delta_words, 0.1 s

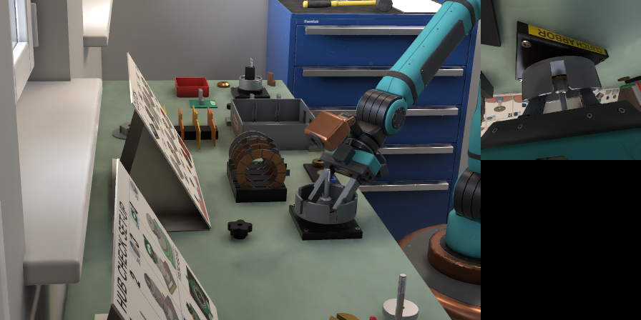R 191 625 1480, -51 70 -50, 70 0 -71, 53. Base. Camera 676, 1 34 94, 100 -3 0

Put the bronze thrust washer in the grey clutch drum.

R up 6 tipaway 0 B500500500
